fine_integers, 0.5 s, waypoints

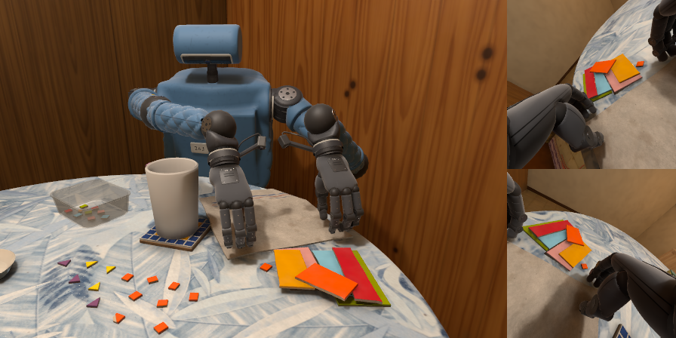R 751 154 795, 0 6 -100, 96 27 2, 38, tips 17 19 124, 26 74 125, 6 74 125, -15 74 121. L 684 334 796, 0 0 -100, -94 -35 0, 38, tips 17 -20 124, 26 -74 125, 6 -74 124, -15 -74 121. Camera 1354 215 1140, -94 -6 -33, -6 100 0
75076,15363,79546,-18804,-24684,-754,3822,1659,1939,12372,2601,7415,12476,560,7407,12460,-1504,7440,12087,68363,33417,79581,25765,-17876,-8,3824,1706,-1952,12362,2600,-7408,12497,560,-7443,12431,-1503,-7431,12091

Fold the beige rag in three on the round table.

75691,15480,77594,-19017,-24522,-999,3821,1650,1950,12372,2610,7410,12479,560,7478,12455,-1550,7458,12083,69004,33757,77747,25759,-18038,9,3848,1715,-1875,12360,2639,-7478,12429,560,-7511,12478,-1464,-7440,12087
